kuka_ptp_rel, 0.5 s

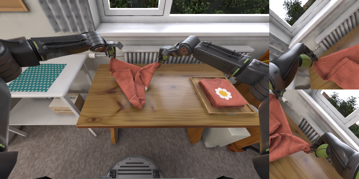R joints 88 40 -88 80 69 -43 25, 666 -167 133, 21 9 -97, 90 37 23, 0, tips 16 41 125, 22 53 126, 4 46 124, -13 47 122, -28 49 109. L joints 103 30 -110 78 60 -44 60, 687 131 156, 26 -3 -96, -95 14 -27, 0, tips 12 -50 122, 21 -46 124, 4 -53 126, -13 -47 121, -28 -49 109. Torso joints 286. Base. Head 0 49. Camera 102 -1 512, 66 0 -75, 0 -100 0

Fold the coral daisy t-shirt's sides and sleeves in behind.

R: PTP_REL {A1 7.68, A2 2.50, A3 2.55, A4 7.40, A5 -6.88, A6 -6.30, A7 12.36}
R: GRIP(0.4)
L: PTP_REL {A1 6.65, A2 4.84, A3 1.68, A4 7.75, A5 -3.03, A6 -4.24, A7 3.98}
